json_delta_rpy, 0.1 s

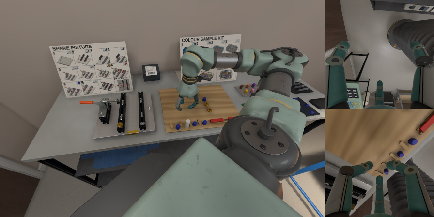R 311 -410 106, 0 1 -100, -88 48 0, 37, tips 0 -27 147, 23 13 146, -23 13 147. L 307 332 324, 0 0 -100, 0 -100 0, 142, tips 0 82 147, 71 -41 147, -71 -41 147. Base. Head -43 49. Camera 81 -54 554, 48 -45 -75, -68 -74 0

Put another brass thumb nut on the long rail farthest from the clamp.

{"right": {"position": {"x": -10.5, "y": -20.6, "z": -3.1}, "rotation": {"roll": -0.1, "pitch": -0.1, "yaw": 5.5}}}
